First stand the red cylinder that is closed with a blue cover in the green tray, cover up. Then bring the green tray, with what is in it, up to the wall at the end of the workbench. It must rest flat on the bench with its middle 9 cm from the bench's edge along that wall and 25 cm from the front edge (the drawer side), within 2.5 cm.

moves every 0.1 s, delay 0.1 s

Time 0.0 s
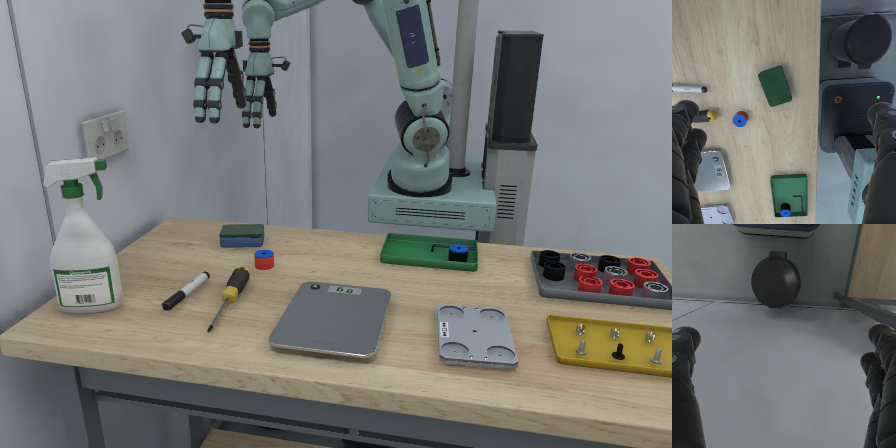C521 R449573658500600500479500402153t500408677i515590678m485590678e525483701 L443549553500600500521500598152t500592677i515409678m485409678e531476561

hold
R500502500 L500502500
R500507500e500507500 L500507500e500507500
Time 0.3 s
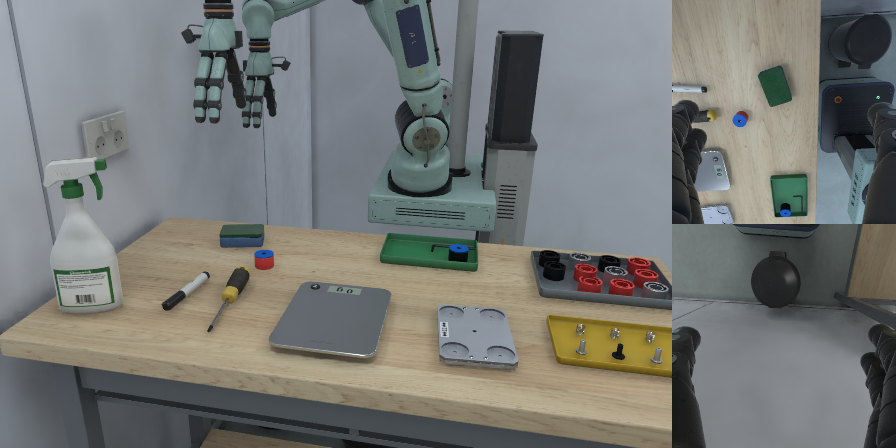C521 R449573658500600500479500402153t500408677i515590678m485590678e525483701 L443549553500600500521500598152t500592677i515409678m485409678e531476561

R500514500e500515500 L500514500e500515500
R500520501e500520500 L500520500e500521500
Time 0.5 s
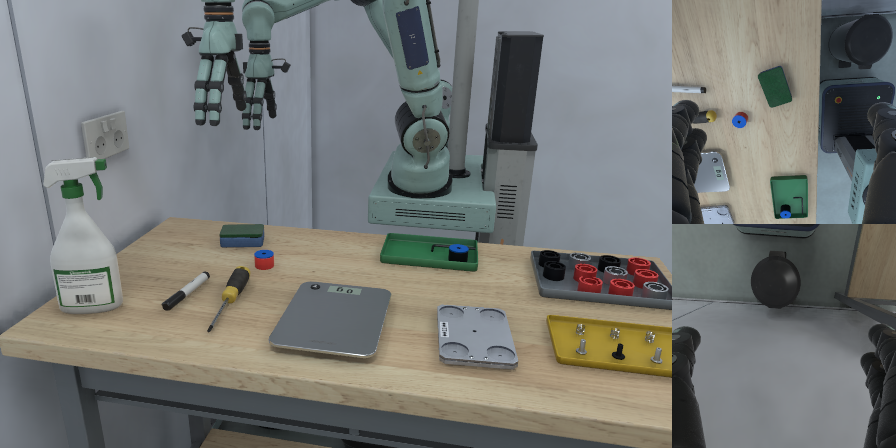C521 R449575658500600500479500402153t500408677i515590678m485590678e524484701 L443552553500600500521500598152t500592677i515409678m485409678e531477561

R500524501e500522500 L500524500e500521500
R500526500e499522500 L500526500e500522500
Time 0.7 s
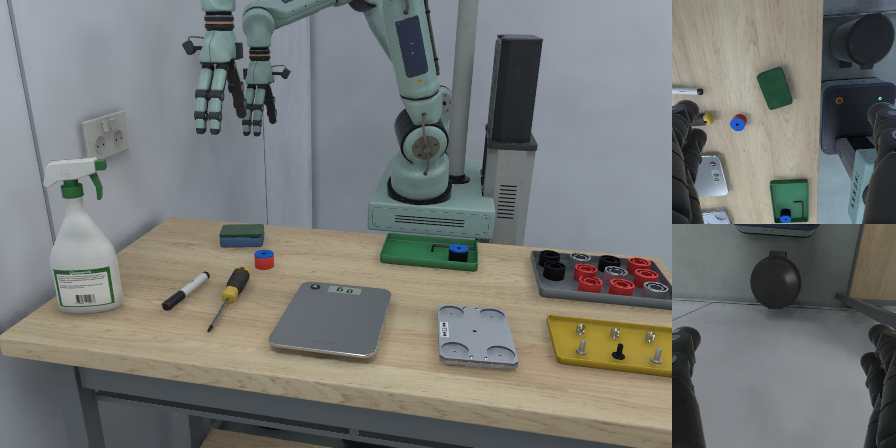C521 R449579658500600500479500402153t500408677i515590678m485590678e524489701 L443556553500600500521500598152t500592677i515409678m485409678e531481561

R500524500e499522500 L500523501e500521500
R500521500e500521500 L500521500e500521500
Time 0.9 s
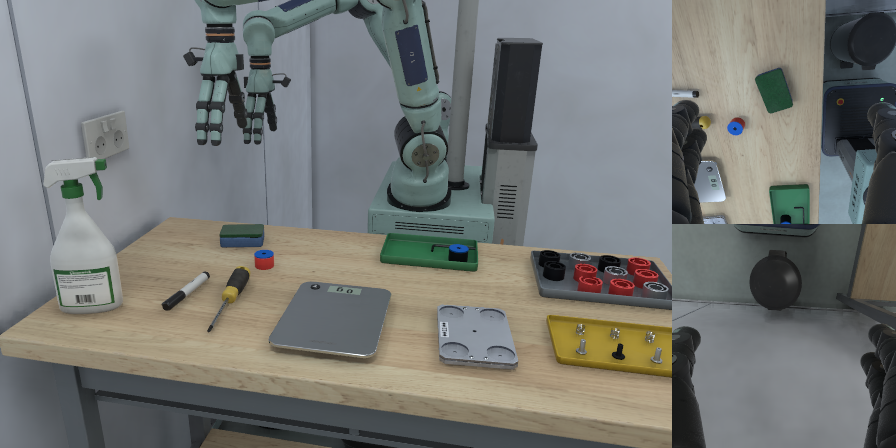C521 R449585658500600500479500402153t500408677i515590678m485590678e524493701 L443562553500600500521500598152t500592677i515409678m485409678e531486561

R500520500e501521500 L501520500e501521500
R500521500e500521500 L501521500e500521500
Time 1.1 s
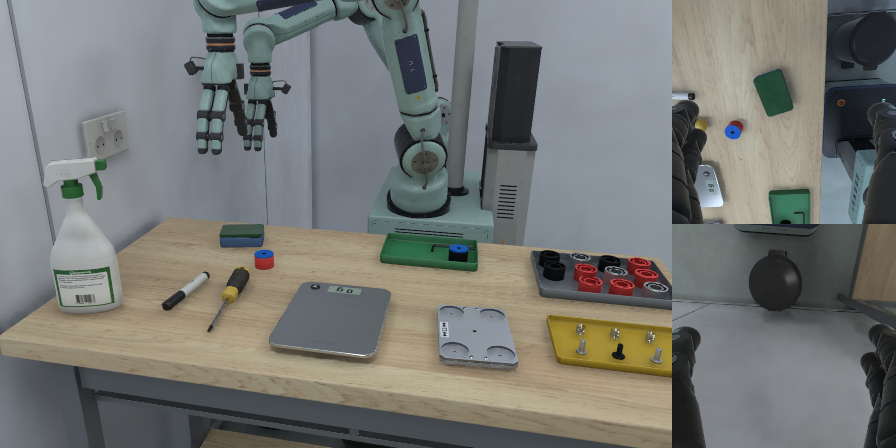C521 R449590658500600500479500402153t500408677i515590678m485590678e524498701 L443566553500600500521500598152t500592677i515409678m485409678e531490561

R500521500e500521501 L500521500e500521500
R500520500e500521501 L500520500e500521500
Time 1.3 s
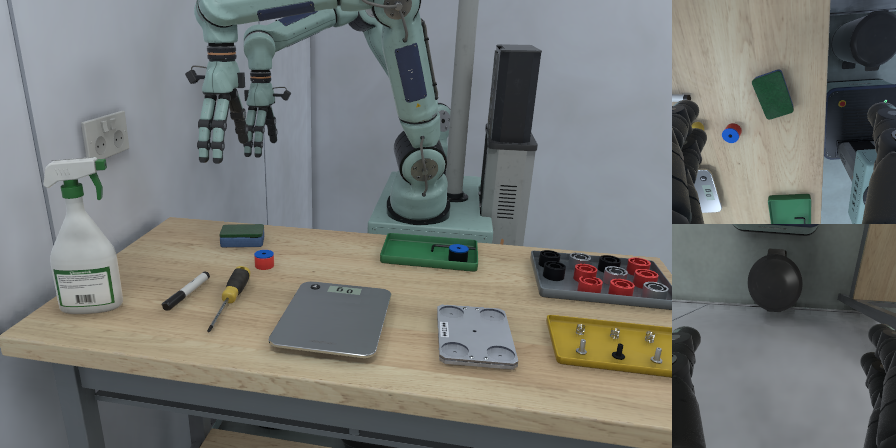C521 R449594658500600500479500402153t500408677i515590678m485590678e524502701 L443571553500600500521500598152t500592677i515409678m485409678e531495561

R500520500e501521500 L500520500e500521500
R500520500e501521500 L500520500e500521500
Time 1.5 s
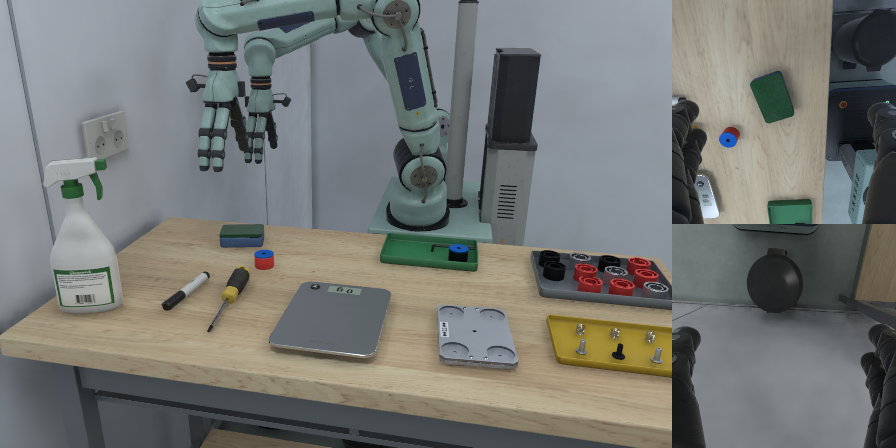C521 R449599658500600500479500402153t500408677i515590678m485590678e524507701 L443575553500600500521500598152t500592677i515409678m485409678e531499561

R500521500e500521500 L500521500e500521500
R500518501e501520500 L500518500e500521500
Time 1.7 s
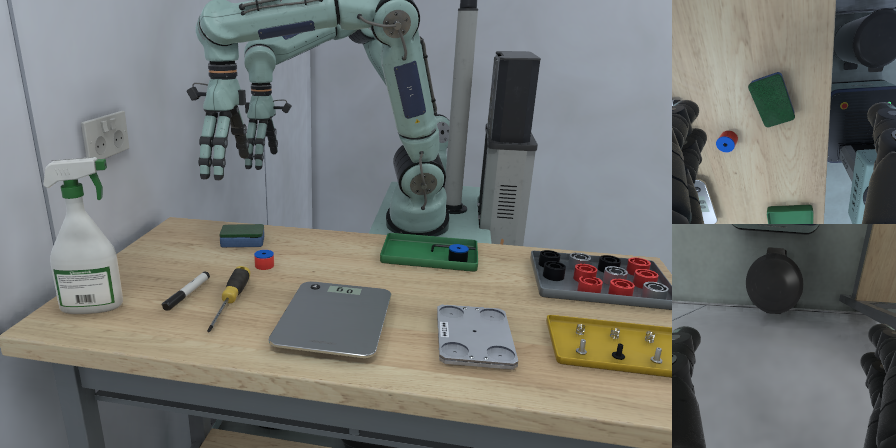C521 R449603658500600500479500402153t500408677i515590678m485590678e524511701 L443580553500600500521500598152t500592677i515409678m485409678e531504561

R500513500e502518500 L500513500e500519500
Re501510500 Le500511500
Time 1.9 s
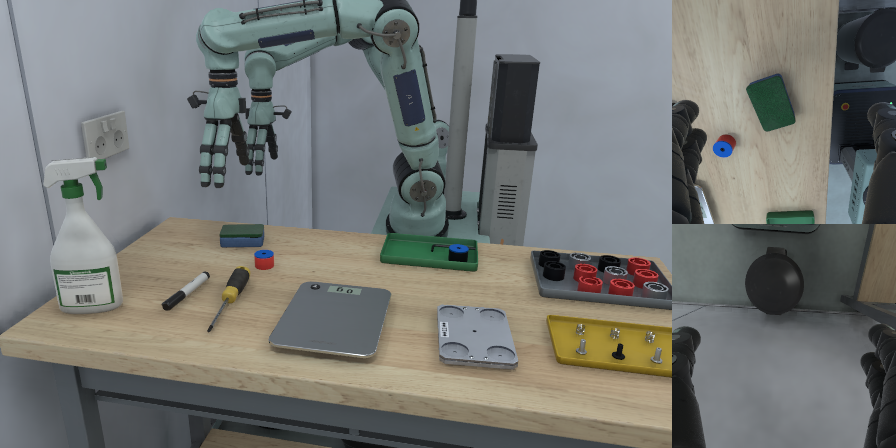C521 R449607658500600500479500402153t500408677i515590678m485590678e524516701 L443584553500600500522500598152t500592677i515409678m485409678e531508561

R501501500
hold
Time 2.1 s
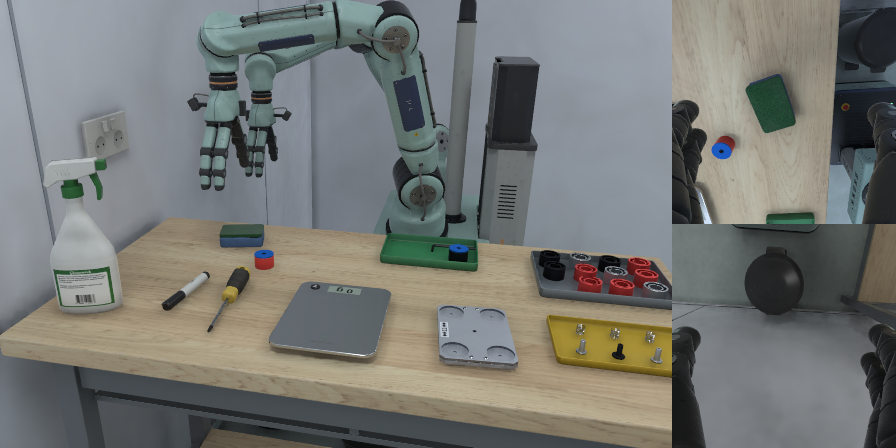C521 R449607658500600500479500402153t500408677i515590678m485590678e525518701 L443584553500600500521500598152t500592677i515409678m485409678e531511561

hold
hold
